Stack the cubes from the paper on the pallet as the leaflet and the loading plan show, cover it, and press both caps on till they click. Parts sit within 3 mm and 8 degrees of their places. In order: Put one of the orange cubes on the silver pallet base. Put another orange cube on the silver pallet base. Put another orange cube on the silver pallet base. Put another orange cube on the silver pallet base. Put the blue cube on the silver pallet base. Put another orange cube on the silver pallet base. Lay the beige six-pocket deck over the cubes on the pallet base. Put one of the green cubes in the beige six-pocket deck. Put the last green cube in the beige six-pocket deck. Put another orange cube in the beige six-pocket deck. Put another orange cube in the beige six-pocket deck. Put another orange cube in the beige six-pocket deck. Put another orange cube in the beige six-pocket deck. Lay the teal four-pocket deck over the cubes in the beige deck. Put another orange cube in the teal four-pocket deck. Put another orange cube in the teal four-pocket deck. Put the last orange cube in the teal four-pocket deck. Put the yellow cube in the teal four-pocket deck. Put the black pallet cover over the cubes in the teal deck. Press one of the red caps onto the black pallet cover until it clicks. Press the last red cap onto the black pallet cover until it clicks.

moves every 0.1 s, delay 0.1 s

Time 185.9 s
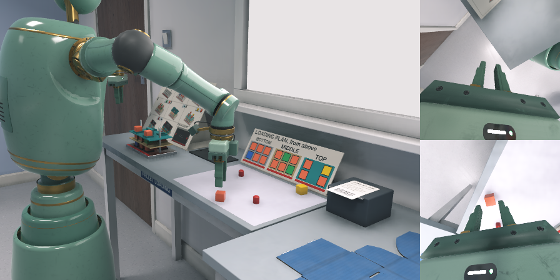C515 R511601503500600500522500597037e461510466 L393578708500600500473500404020e321519703

hold
hold
R499508500
R499517500
R500520500
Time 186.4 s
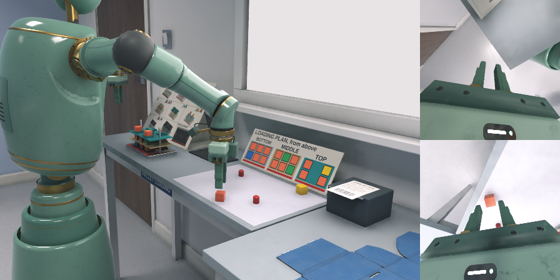C515 R511603504500600500522500597037e462510466 L393578708500600500473500404020e321519703

R500516500
R500512500
R500509500
hold
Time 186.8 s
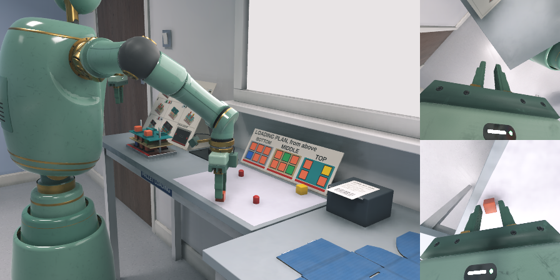C515 R511610504500600500522500597037e464513467 L393578708500600500473500404020e321519703

hold
hold
R499500500500500500481
hold
hold
